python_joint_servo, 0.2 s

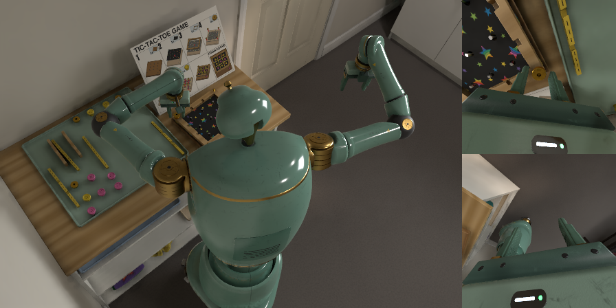R joints 82 88 -39 103 -153 158 -43, 405 -509 204, 0 0 -100, -17 -99 0, 75. L joints 100 41 -83 107 125 -115 -85, 511 171 61, 0 -1 -100, 17 99 -1, 39. Torso joints 194. Base. Camera -499 257 1386, 50 -17 -85, -23 -97 5
right.servo_j([1.427, 1.539, -0.682, 1.804, -2.670, 2.760, -0.749])
right.gripper.move(0.075)
left.servo_j([1.740, 0.711, -1.449, 1.876, 2.188, -2.013, -1.485])
left.gripper.move(0.039)
torso.move(0.194)
base.move(0.000, 0.000, 0.000)

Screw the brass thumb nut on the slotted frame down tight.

left.servo_j([1.740, 0.710, -1.449, 1.872, 2.188, -2.013, -1.486])
left.gripper.move(0.035)
